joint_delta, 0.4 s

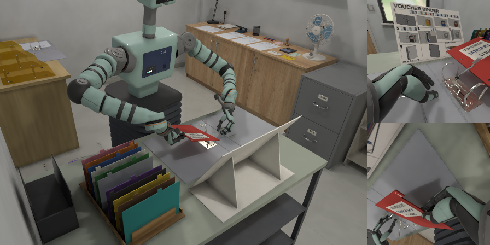R joints 69 77 -77 104 145 -60 137, 462 -174 913, 6 98 -21, -20 -20 -96, 0, tips 10 32 104, 20 40 105, 4 45 106. L joints 39 50 -48 107 63 -37 72, 487 69 838, -12 -70 -70, -99 17 0, 13, tips 13 -26 105, 18 -52 105, 4 -53 105. Torso joints 229. Base. Camera 1146 -902 1601, -58 62 -53, 72 70 3

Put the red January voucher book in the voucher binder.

R487518502552372602481500t504520491i497493497m500492496 L500500500500500500500501t500500500i500500500m500500500
